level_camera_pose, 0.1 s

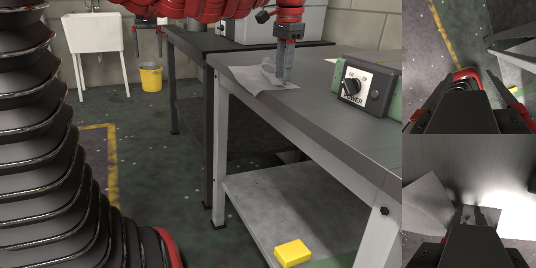R 222 212 777, 1 100 0, 30 0 -95, 26. L -208 229 1155, 0 100 0, 100 0 2, 80. Camera 1087, 0 45 89, 100 1 0
R556553444501600500530500405026 L448557539500600500600500502080

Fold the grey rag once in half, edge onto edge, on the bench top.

R545554441500600500528500404026
